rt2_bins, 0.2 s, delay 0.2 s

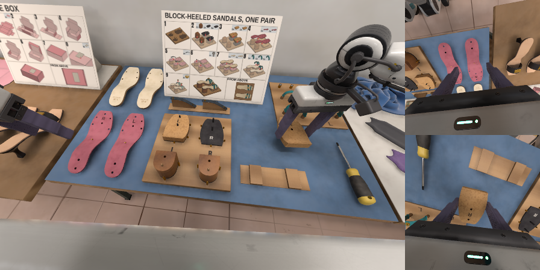R 442 -267 67, 0 0 -100, -10 100 0, 81. L 356 399 148, 27 -1 -96, 6 100 0, 85. Head 3 55. Camera 142 3 465, 58 3 -82, 5 -100 0

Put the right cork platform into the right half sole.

0 131 161 129 128 128 126 104 128 128 128 128 128 128 86 128 128
